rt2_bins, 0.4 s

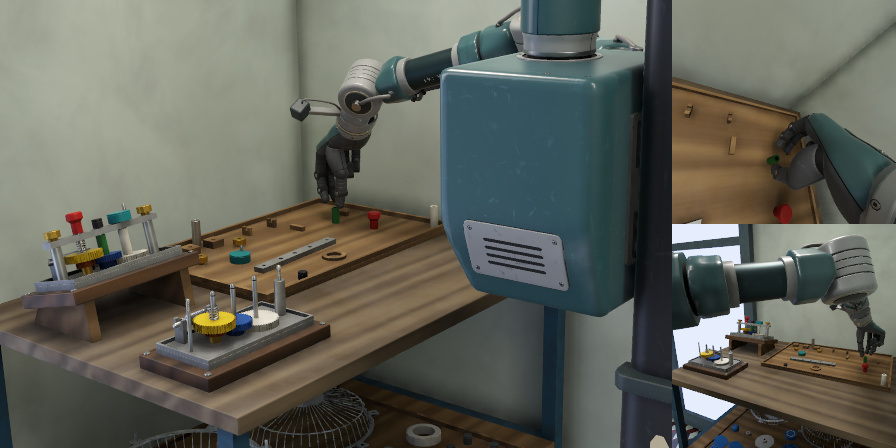R 699 -428 53, 0 0 -100, 88 -48 0, 25, tips 15 27 124, 24 67 126, 7 67 126, -10 40 66, -21 39 60. Camera -471 956 518, 62 -74 -27, -77 -64 -3

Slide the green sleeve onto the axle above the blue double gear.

0 129 128 121 128 128 128 189 128 128 128 128 128 128 128 128 128 128 128 128 128 128 128
